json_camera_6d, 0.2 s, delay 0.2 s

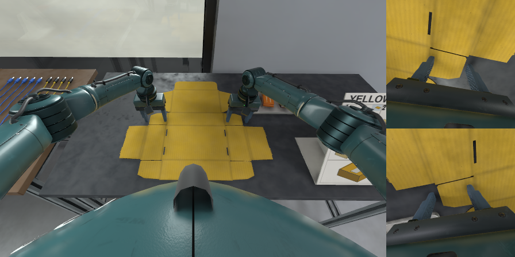R 188 -39 733, -6 61 79, -100 -4 -5, 70. L -160 -42 736, 6 62 78, -100 3 5, 70. Base. Head 0 52. Camera 564, 0 -62 -78
{"right": {"position": [0.188, -0.039, 0.733], "rotation": [0.002, 0.788, -0.615, -0.998, -0.036, -0.050], "gripper": 0.070}, "left": {"position": [-0.160, -0.042, 0.736], "rotation": [-0.008, 0.784, -0.621, -0.998, 0.029, 0.049], "gripper": 0.070}, "base": [0.000, 0.000, 0.000], "head": [0.001, 0.900]}

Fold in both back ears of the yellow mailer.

{"right": {"position": [0.174, -0.039, 0.734], "rotation": [0.002, 0.785, -0.619, -0.998, -0.041, -0.055], "gripper": 0.070}, "left": {"position": [-0.145, -0.042, 0.737], "rotation": [-0.009, 0.782, -0.623, -0.997, 0.037, 0.061], "gripper": 0.070}, "base": [0.000, 0.000, 0.000], "head": [0.003, 0.898]}
